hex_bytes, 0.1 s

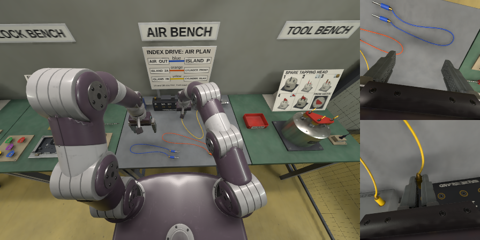R 24 719 585, 0 97 25, -100 1 -5, 12. L -184 584 356, 0 100 0, -100 0 -3, 94. Base. Camera 783, 0 81 58, 100 0 0

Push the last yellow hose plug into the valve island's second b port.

7EC7FD80E80580080CFEB800800800800800800000800800800
